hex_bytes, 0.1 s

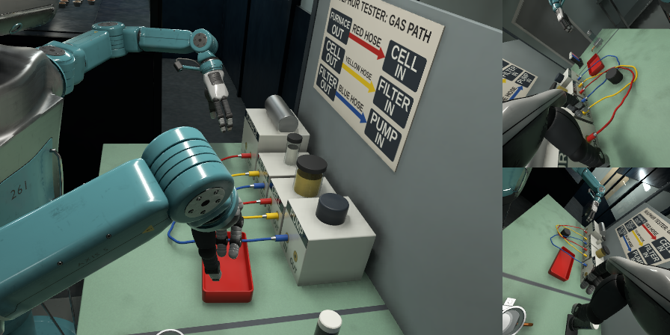R 4 404 426, 15 99 -4, 24 0 97, 30, tips 15 24 124, 21 69 125, 4 69 125. L -36 510 1102, 17 98 2, -41 5 91, 83, tips 15 2 125, 21 -97 126, 4 -96 126. Base. Camera 656, 6 51 86, 99 -11 0

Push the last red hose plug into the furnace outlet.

800800800800800800AE580080080080080080080080080082C8647B57D27E47350008008008008017F1802800800800800800800
